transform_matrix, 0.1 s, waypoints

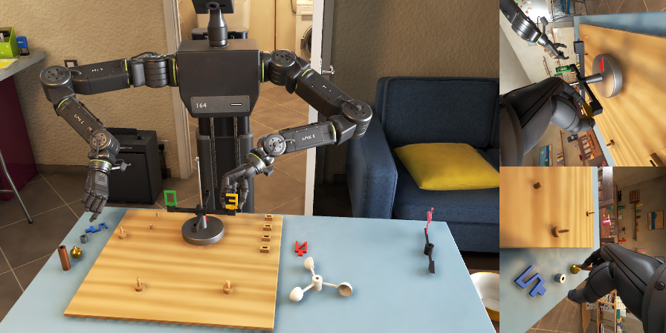R 491 -363 78, 25 -50 -83, 89 46 0, 30, tips 12 10 105, 12 68 105, 6 36 62, -8 34 53, -18 33 49. L 520 36 111, 78 -11 -61, 14 99 0, 16, tips 13 -19 104, 13 -60 105, 6 -36 62, -8 -34 55, -18 -32 50. Base. Camera 1603 70 797, -88 1 -47, 3 100 -2
right matrix: -0.380 0.889 0.254 0.491 0.735 0.457 -0.501 -0.363 -0.562 -0.003 -0.827 0.078; gripper: 0.030; thumb: 0.012 0.010 0.105; index: 0.012 0.068 0.105; middle: 0.006 0.036 0.062; ring: -0.008 0.034 0.053; little: -0.018 0.033 0.049
left matrix: -0.609 0.137 0.781 0.520 0.083 0.991 -0.109 0.036 -0.789 -0.002 -0.615 0.111; gripper: 0.016; thumb: 0.013 -0.019 0.104; index: 0.013 -0.060 0.105; middle: 0.006 -0.036 0.062; ring: -0.008 -0.034 0.055; little: -0.018 -0.032 0.050
base: 0.000 0.000 0.000

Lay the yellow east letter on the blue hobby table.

right matrix: -0.380 0.889 0.256 0.521 0.735 0.458 -0.500 -0.363 -0.562 -0.002 -0.827 0.105; ring: -0.008 0.034 0.055
left matrix: -0.609 0.137 0.781 0.520 0.084 0.991 -0.108 0.036 -0.789 0.000 -0.615 0.111; gripper: 0.001; thumb: 0.014 -0.026 0.103; index: 0.014 -0.053 0.103; middle: 0.006 -0.036 0.059; ring: -0.008 -0.034 0.053; little: -0.017 -0.032 0.048
base: 0.000 0.000 -0.001
